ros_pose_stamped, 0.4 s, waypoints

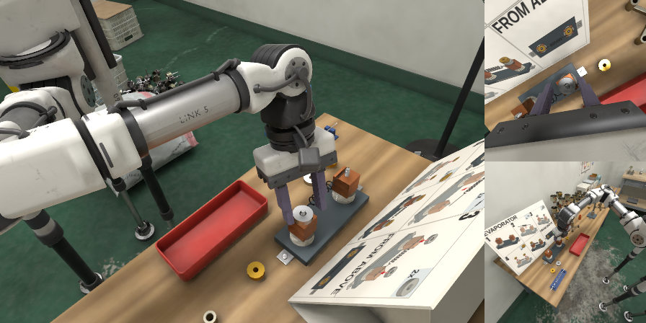R 721 92 96, 27 -14 -95, -50 -87 -1, 48. Camera 870 -199 527, -48 53 -70, 80 60 -10
pose: {position: {x: 0.7206, y: 0.0923, z: 0.0959}, orientation: {x: 0.954, y: -0.255, z: 0.152, w: 0.035}}
gripper: {position: 0.0479}

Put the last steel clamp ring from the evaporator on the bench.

pose: {position: {x: 0.7206, y: 0.0920, z: 0.0931}, orientation: {x: 0.954, y: -0.255, z: 0.156, w: 0.033}}
gripper: {position: 0.0179}
